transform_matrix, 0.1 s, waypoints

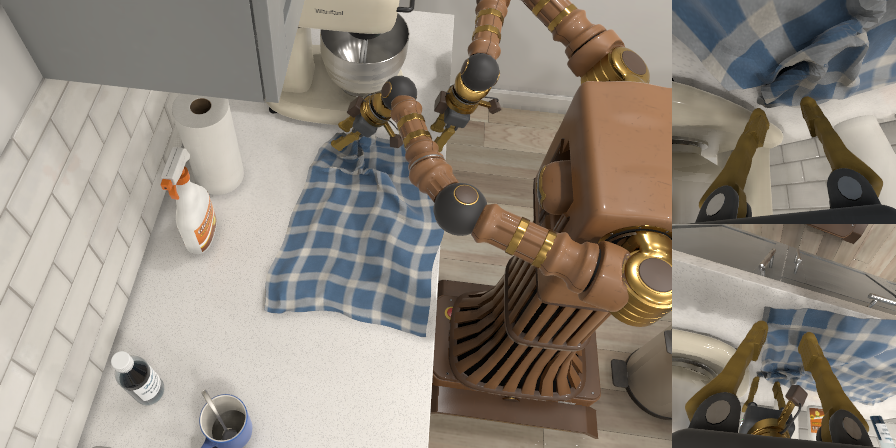R 377 -161 66, 25 0 -97, 0 100 0, 41. L 592 -156 38, 56 -9 -83, 16 99 0, 42. Camera 487 723 1118, 7 -51 -86, -99 -14 0
right matrix: -0.969 -0.002 0.248 0.377 -0.001 1.000 0.002 -0.161 -0.248 0.002 -0.969 0.066; gripper: 0.041
left matrix: -0.816 0.159 0.555 0.592 0.132 0.987 -0.090 -0.156 -0.562 0.000 -0.827 0.038; gripper: 0.042

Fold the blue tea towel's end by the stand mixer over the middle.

right matrix: -0.969 0.006 0.246 0.377 0.006 1.000 0.000 -0.162 -0.246 0.001 -0.969 0.066
left matrix: -0.800 0.255 0.543 0.591 0.211 0.967 -0.143 -0.152 -0.561 0.000 -0.828 0.059
